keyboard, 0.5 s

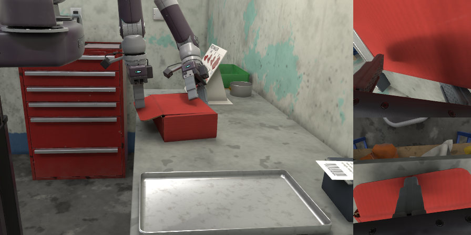R -105 280 949, 9 100 0, -23 2 97, 0. L 80 280 992, 16 74 -66, 44 54 72, 94. Base. Camera 358, 1 32 95, 100 -3 0

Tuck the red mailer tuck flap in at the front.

R> d4 f46 w2 L> d1
